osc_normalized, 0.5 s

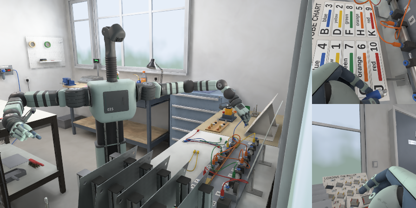R 447 -388 318, 56 72 -41, 81 -37 46, 17, tips 12 19 104, 13 60 105, 6 36 62, -8 34 55. L 440 689 205, 21 40 -89, -95 31 -9, 4, tips 14 -26 105, 14 -47 106, 6 -38 53, -8 -36 47. Base. Camera 1314 -287 632, -88 40 -25, 41 91 -1

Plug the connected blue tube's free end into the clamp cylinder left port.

[-0.003, 0.000, 0.001, 0.000, 0.000, 0.000, 0.59, 0.000, 0.000, 0.000, 0.000, 0.000, 0.000, 0.000, 0.000, 0.000, 0.000, 0.000, 0.000, 0.158, 0.148, -0.409, 0.475, -0.067, -0.130, 1.00, 0.008, -0.008, -0.005, 0.000, 0.007, -0.007, 0.000, 0.000, 0.000, -0.006, -0.006, 0.001, 0.000, 0.000, 0.000]
